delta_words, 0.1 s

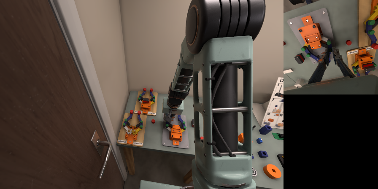R 154 675 441, 2 99 15, -99 0 14, 14. Base. Camera 1537, 0 73 69, 100 0 0

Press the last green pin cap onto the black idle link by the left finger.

R down 2 close 6 B500500500
